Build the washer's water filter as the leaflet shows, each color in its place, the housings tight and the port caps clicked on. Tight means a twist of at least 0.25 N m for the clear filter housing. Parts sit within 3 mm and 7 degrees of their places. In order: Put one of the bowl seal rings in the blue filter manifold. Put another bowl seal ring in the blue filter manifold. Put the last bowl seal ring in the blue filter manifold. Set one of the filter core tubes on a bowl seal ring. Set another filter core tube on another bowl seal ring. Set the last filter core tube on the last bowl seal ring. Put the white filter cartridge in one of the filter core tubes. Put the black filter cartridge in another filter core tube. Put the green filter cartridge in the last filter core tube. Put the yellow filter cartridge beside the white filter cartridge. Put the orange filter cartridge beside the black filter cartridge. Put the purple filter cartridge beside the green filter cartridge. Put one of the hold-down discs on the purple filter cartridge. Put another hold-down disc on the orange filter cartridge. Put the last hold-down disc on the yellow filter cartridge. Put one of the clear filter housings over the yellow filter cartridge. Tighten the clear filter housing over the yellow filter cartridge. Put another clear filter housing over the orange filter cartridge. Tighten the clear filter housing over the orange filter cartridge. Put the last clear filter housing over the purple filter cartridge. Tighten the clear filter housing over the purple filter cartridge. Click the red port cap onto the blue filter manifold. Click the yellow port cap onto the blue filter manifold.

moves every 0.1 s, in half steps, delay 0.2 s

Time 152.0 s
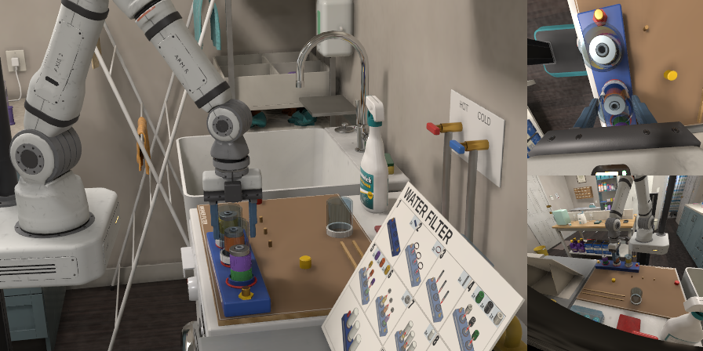C519 R480657599500600500599500510058e422527618

R502500498500542500490
R502500498500588500490
R502500498500614500500
R502500498500620500500
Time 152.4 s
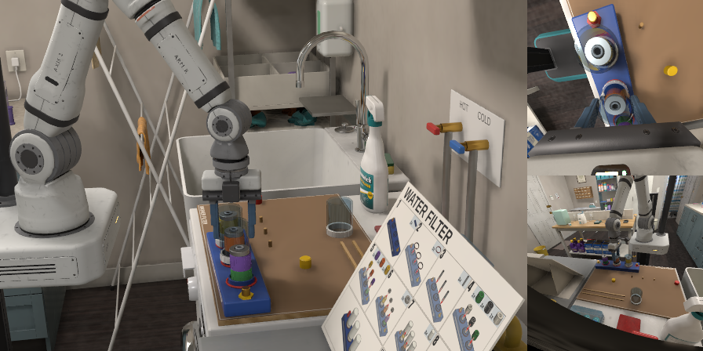C519 R479657599500600500598500479057e422527618

R502500498500620500500
R502500498500620500500
R502500498500622500500
R502500498500622500500
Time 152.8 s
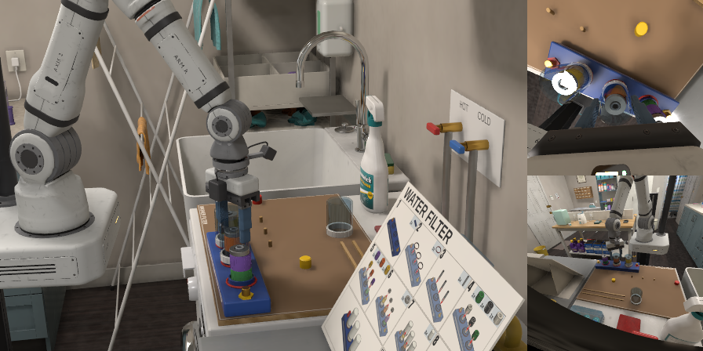C519 R479657599500600500546500411057e422527618

R502500498500620500500
R502500498500620500500
R502500498500622500500
R502500498500622500500
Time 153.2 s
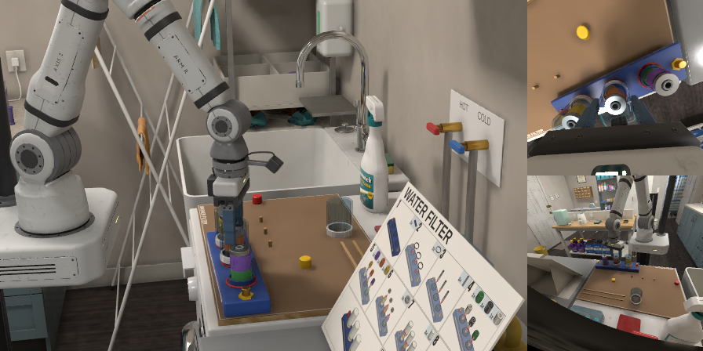C519 R479657599500600500461500408057e422527618

R502500498500620500500
R502500498500620500500
R502500498500622500500
R502500498500622500500
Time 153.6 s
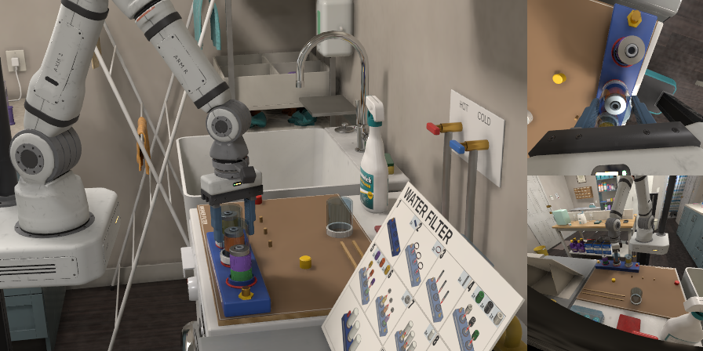C519 R479657600500600500404500473057e422527618

R502500498500620500500
R502500498500620500500
R502500498500622500500
R502500498500622500500
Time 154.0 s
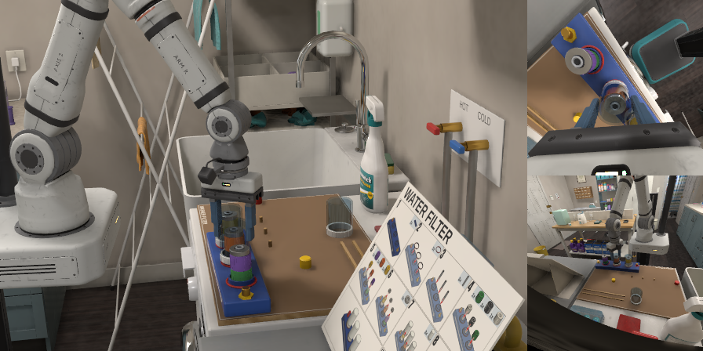C519 R480657600500600500418500558057e422527618

R502500498500620500500
R502500498500618500500
R502500498500582500500
R502500498500534500500
